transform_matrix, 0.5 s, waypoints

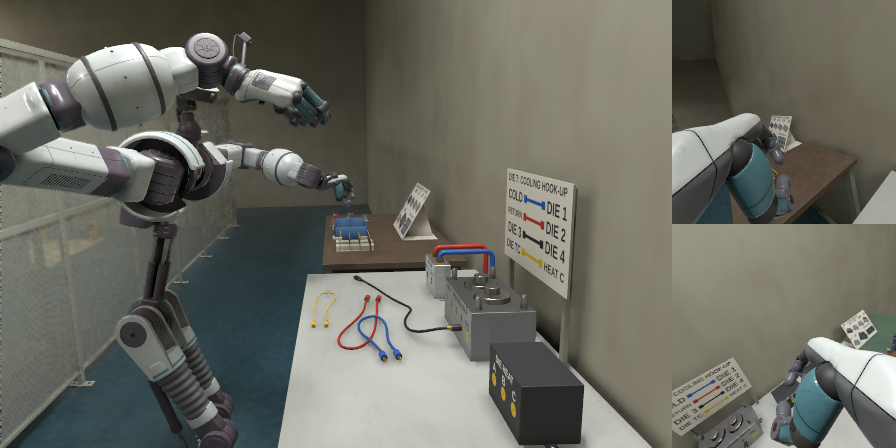R 461 -450 623, 56 50 -66, 67 -75 0, 14, tips 24 34 133, 26 82 135, 8 54 93. L 559 525 312, 50 25 -83, -30 -84 -44, 9, tips 24 -37 133, 26 -79 135, 9 -54 93. Base. Camera 502 -1546 619, 0 98 -19, 100 0 -3
right matrix: 0.491 0.667 0.561 0.461 0.436 -0.745 0.504 -0.450 0.754 -0.003 -0.657 0.623; gripper: 0.014; thumb: 0.024 0.034 0.133; index: 0.026 0.082 0.135; middle: 0.008 0.054 0.093
left matrix: 0.809 -0.303 0.503 0.559 -0.474 -0.844 0.253 0.525 0.348 -0.443 -0.826 0.312; gripper: 0.009; thumb: 0.024 -0.037 0.133; index: 0.026 -0.079 0.135; middle: 0.009 -0.054 0.093
base: 0.000 0.000 0.000

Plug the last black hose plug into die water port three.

right matrix: 0.491 0.666 0.561 0.460 0.437 -0.746 0.503 -0.448 0.754 -0.001 -0.657 0.623; thumb: 0.024 0.033 0.133; middle: 0.009 0.054 0.094
left matrix: 0.809 -0.303 0.504 0.559 -0.473 -0.844 0.252 0.526 0.349 -0.443 -0.826 0.312; thumb: 0.024 -0.037 0.134; index: 0.025 -0.079 0.135
base: 0.001 0.078 0.000
